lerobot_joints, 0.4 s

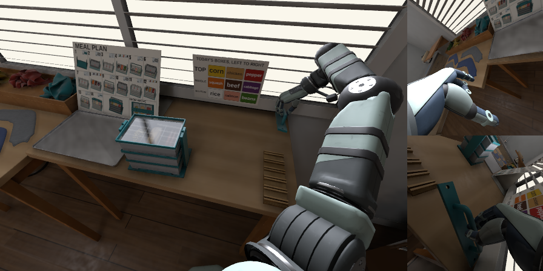R joints 150 60 -2 46 63 -76 -154, 377 -606 92, -4 -5 -100, 67 74 -6, 1, tips 12 32 104, 17 46 105, 3 47 106, -11 47 102. L joints 157 37 37 93 59 -20 -35, 542 295 232, -1 1 -100, -100 -10 0, 58, tips 13 9 103, 13 -87 104, 5 -36 62, -8 -34 55. Torso joints 639. Base. Head -34 46. Camera 120 -47 514, 58 -39 -72, -56 -83 0
{"right_j1.pos": 149.6, "right_j2.pos": 59.9, "right_j3.pos": -2.5, "right_j4.pos": 45.8, "right_j5.pos": 63.3, "right_j6.pos": -75.7, "right_j7.pos": -153.7, "right_grip.pos": 2, "right_thumb_x.pos": 12.4, "right_thumb_y.pos": 32.3, "right_thumb_z.pos": 103.8, "right_index_x.pos": 17.2, "right_index_y.pos": 45.6, "right_index_z.pos": 104.8, "right_middle_x.pos": 3.0, "right_middle_y.pos": 47.0, "right_middle_z.pos": 105.6, "right_ring_x.pos": -10.6, "right_ring_y.pos": 47.2, "right_ring_z.pos": 102.1, "left_j1.pos": 157.5, "left_j2.pos": 36.7, "left_j3.pos": 37.3, "left_j4.pos": 92.7, "left_j5.pos": 58.9, "left_j6.pos": -20.4, "left_j7.pos": -35.4, "left_grip.pos": 71, "left_thumb_x.pos": 12.9, "left_thumb_y.pos": 8.6, "left_thumb_z.pos": 103.5, "left_index_x.pos": 12.9, "left_index_y.pos": -87.0, "left_index_z.pos": 104.0, "left_middle_x.pos": 5.4, "left_middle_y.pos": -36.2, "left_middle_z.pos": 62.2, "left_ring_x.pos": -8.0, "left_ring_y.pos": -33.7, "left_ring_z.pos": 55.1, "t1.pos": 639.4, "forward.pos": 0.0, "left.pos": 0.0, "turn_left.pos": 0.0, "pan.pos": -34.1, "tilt.pos": 45.8}

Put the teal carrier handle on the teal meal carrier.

{"right_j1.pos": 148.8, "right_j2.pos": 48.5, "right_j3.pos": -18.0, "right_j4.pos": 35.8, "right_j5.pos": 53.8, "right_j6.pos": -98.5, "right_j7.pos": -146.3, "right_grip.pos": 0, "right_thumb_x.pos": 11.4, "right_thumb_y.pos": 37.7, "right_thumb_z.pos": 102.7, "right_index_x.pos": 17.2, "right_index_y.pos": 42.2, "right_index_z.pos": 104.7, "right_middle_x.pos": 3.1, "right_middle_y.pos": 45.5, "right_middle_z.pos": 105.0, "right_ring_x.pos": -10.3, "right_ring_y.pos": 46.2, "right_ring_z.pos": 101.9, "left_j1.pos": 157.5, "left_j2.pos": 36.7, "left_j3.pos": 37.3, "left_j4.pos": 92.7, "left_j5.pos": 58.9, "left_j6.pos": -20.5, "left_j7.pos": -35.4, "left_grip.pos": 72, "left_thumb_x.pos": 13.0, "left_thumb_y.pos": 8.7, "left_thumb_z.pos": 103.5, "left_index_x.pos": 12.9, "left_index_y.pos": -87.1, "left_index_z.pos": 104.0, "left_middle_x.pos": 5.4, "left_middle_y.pos": -36.2, "left_middle_z.pos": 62.3, "left_ring_x.pos": -8.0, "left_ring_y.pos": -33.7, "left_ring_z.pos": 55.2, "t1.pos": 639.2, "forward.pos": 0.0, "left.pos": -0.2, "turn_left.pos": 0.0, "pan.pos": -34.1, "tilt.pos": 45.8}
